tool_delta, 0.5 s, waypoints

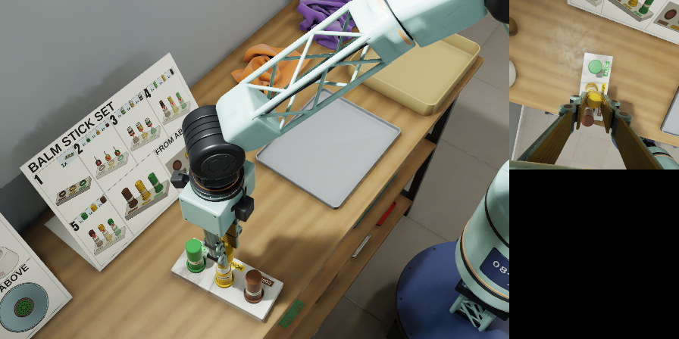R -53 1030 554, 2 100 2, 49 -2 87, 32. Camera 1194, 0 81 58, 100 -1 0

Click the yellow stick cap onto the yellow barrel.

R501494518502501501468
